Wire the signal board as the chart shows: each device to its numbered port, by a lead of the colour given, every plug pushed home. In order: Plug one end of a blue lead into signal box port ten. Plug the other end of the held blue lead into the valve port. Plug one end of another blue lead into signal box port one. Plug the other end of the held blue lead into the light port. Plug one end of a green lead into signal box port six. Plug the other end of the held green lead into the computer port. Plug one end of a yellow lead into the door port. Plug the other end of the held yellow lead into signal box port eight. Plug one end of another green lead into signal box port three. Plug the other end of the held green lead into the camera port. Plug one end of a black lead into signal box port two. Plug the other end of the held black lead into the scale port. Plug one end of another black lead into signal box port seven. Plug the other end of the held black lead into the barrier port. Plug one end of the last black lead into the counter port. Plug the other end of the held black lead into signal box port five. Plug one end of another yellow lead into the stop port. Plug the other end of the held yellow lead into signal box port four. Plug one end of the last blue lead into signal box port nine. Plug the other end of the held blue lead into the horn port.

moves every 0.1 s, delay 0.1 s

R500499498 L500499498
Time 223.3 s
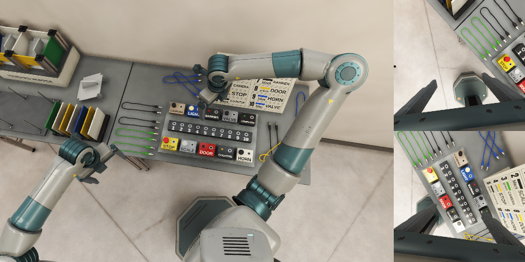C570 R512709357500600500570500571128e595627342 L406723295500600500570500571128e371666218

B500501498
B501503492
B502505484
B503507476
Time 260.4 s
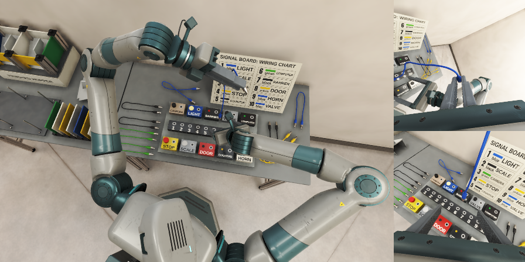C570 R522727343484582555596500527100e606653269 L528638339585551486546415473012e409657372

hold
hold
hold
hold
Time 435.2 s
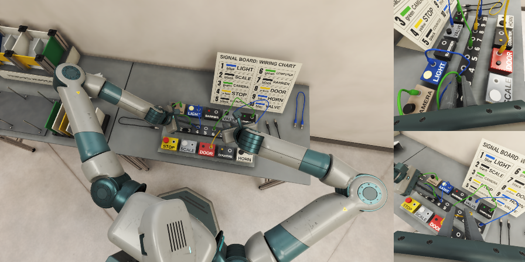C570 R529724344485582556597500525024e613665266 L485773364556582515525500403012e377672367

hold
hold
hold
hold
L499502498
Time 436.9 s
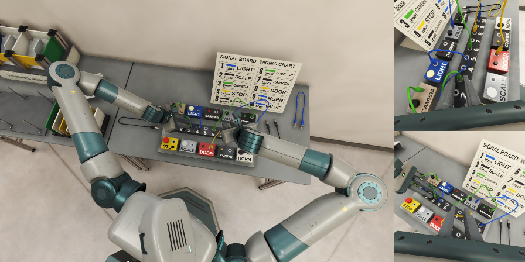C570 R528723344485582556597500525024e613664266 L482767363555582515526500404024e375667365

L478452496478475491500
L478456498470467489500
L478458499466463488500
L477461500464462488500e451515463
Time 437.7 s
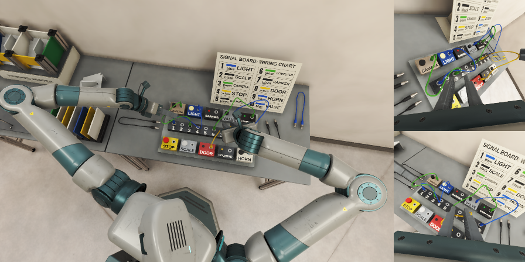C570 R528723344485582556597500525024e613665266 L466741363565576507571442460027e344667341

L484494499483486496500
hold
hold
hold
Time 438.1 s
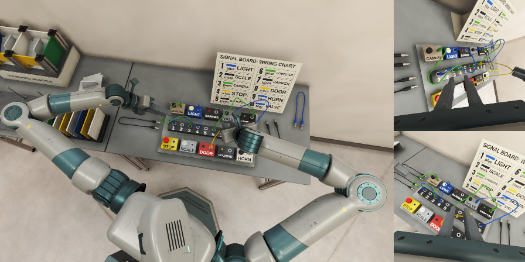C570 R528723344485582556597500525024e613665266 L460739364568573503573433484027e334684334

hold
hold
hold
L499499498
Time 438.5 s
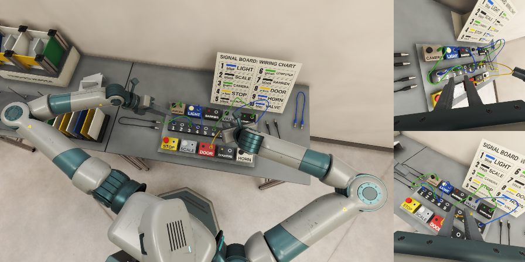C570 R528723344485582556597500525024e613665266 L460739364568573503573433485027e334684334

L499499497
hold
hold
hold
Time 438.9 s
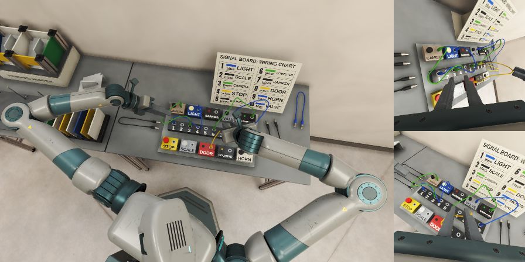C570 R528723344485582556597500525024e613665266 L460739364568573503573433485027e334685334

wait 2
L500500499500499500500
L499500499499499500500
L498501499499498500500
L497501499498498501500e500495500
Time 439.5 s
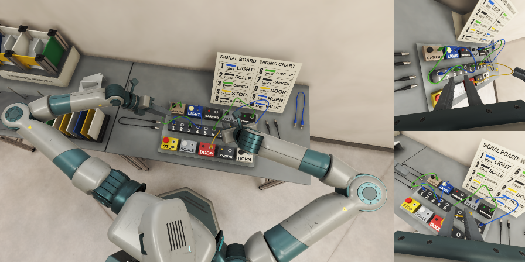C570 R528723344485582556597500525024e613665266 L460739364568573503573433485027e334685334

L497501499497498501500e500491500
L496501500496497501500e501489500
L495502500496496501500e500493499
L494503500495496501500e498495498
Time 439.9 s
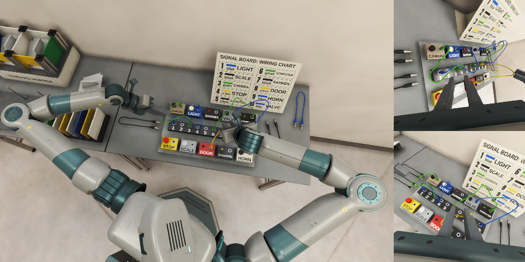C570 R528723344485582556597500525024e613665266 L459740364567574503574433490027e334685334

L493504500494495501500e499494498
L492505500494495501500e498495497
L492505501493494501500e499496498
L491505501493494501500e498496497
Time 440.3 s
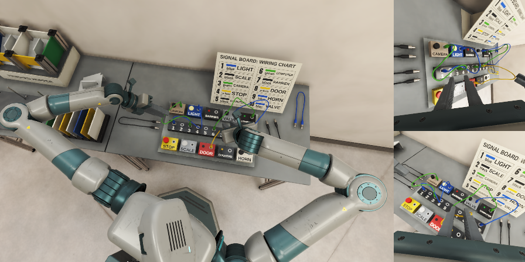C570 R528723344485582556597500525024e613665266 L457742365566575501575434498027e333684333

L489506500492493501500
L488506500492492501500
L488506501491492501500e498498496
L487506501490491501500e497501495
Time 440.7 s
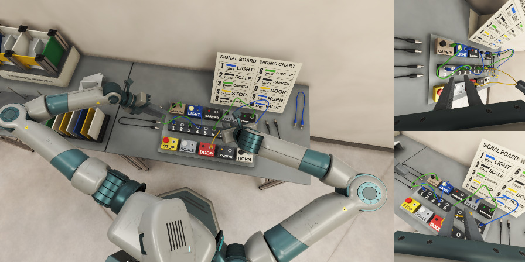C570 R528723344485582556597500525024e613665266 L454744365566575500575435510027e333682331

L487507501490491501500e496506495
L486507501489490501500e495506494
L486507501489490501500e495504494
L486507501489489501500e497505495
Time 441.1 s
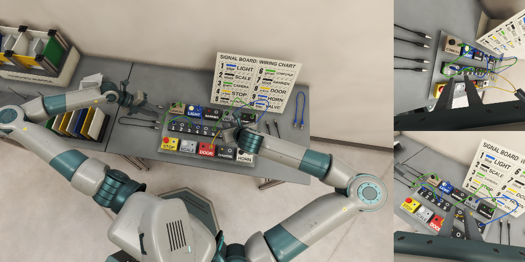C570 R528723344485582556597500525024e613665266 L450746366565576498574437526027e331681329

L486508501489489501500e497505495
L486508501488489500500e496506494
L485508501488489500500e495506493
L485508501488488500500e494506492
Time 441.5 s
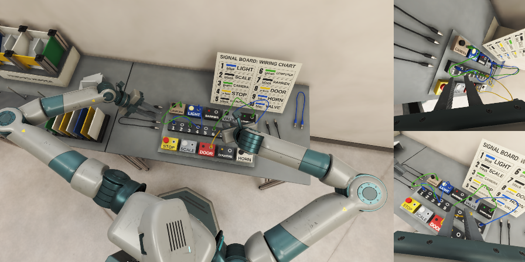C570 R528723344485582556597500525024e613665266 L445749367565576496570442542027e330682327

L485508500487488499500e496506493
L486508500487488499500e494507492
L486509500487488499500e494508492
L487508499487488499500e494509492
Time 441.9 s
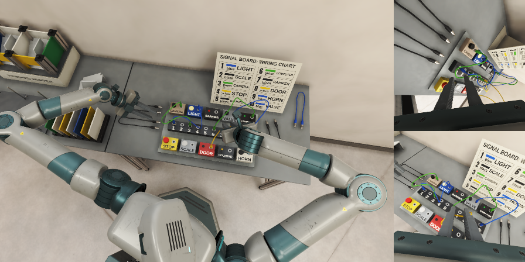C570 R528723344485582556597500525024e613665266 L440752368567574494562449559027e328683324

L487509499487488499500e494509492
L488509499487488498500e496507493
L488509498488489498500e496507493
L489509498487489498500e496509494
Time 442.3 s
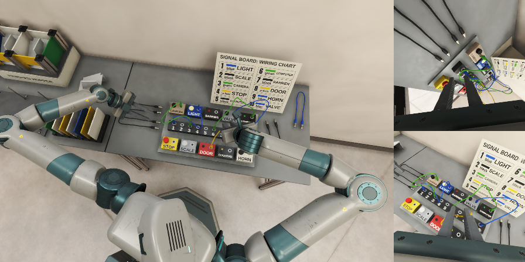C570 R528723344485582556597500525024e613665266 L436755368569572492552458574027e326685321

L490508498488489498500e496512494
L491509498488489498500e496511494
L492509497488490498500e496510494
L493509497488490497500e497511496
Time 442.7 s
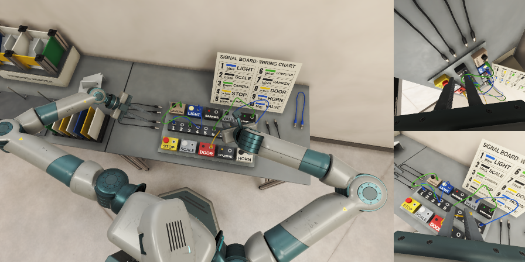C570 R528723344485582556597500525024e613665266 L433758368572569491542468585027e324688318

L494508497488491497500e497512496
L495507497489491497500e498511497
L495508497490492498500e497510497
L496508497490492498500e497509498
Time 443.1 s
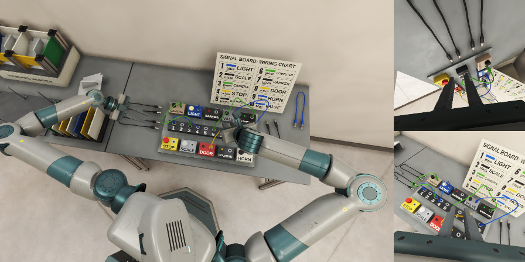C570 R528723344485582556597500525024e613665266 L430761367575565490532478592027e323691316

L497507497491493498500e499508498
Re499501501 L498506497491493497500e499509498
L498506497492494497500e500509497
L499505497492494498500e500509498
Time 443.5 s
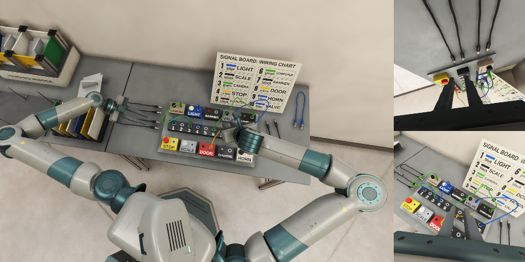C570 R528723344485582556597500525024e613665266 L429764367578562489523488596027e323694315

L499505497493495498500e500507499
L500504497494496498500e500507499
L500504497494497498500e500506500
L500503497495497499500e500505500
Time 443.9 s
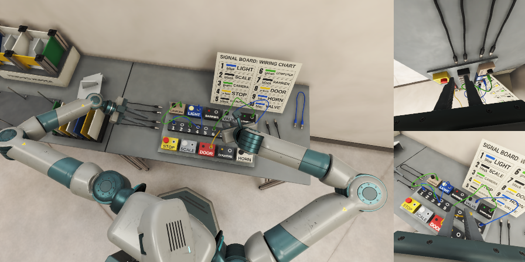C570 R528723344485582556597500525024e613665266 L429766366580559489518495598027e322696314

L500503498496497499500
hold
L500501498498498499500
hold
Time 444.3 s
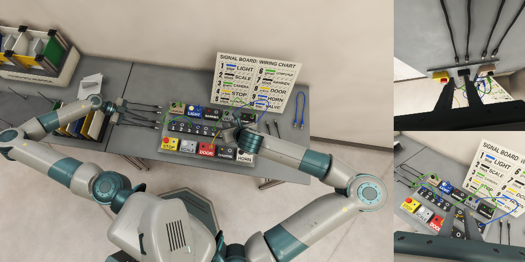C570 R528723344485582556597500525024e613665266 L429767366581558488515499599027e322698313

hold
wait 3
L501499499
L502499499
hold
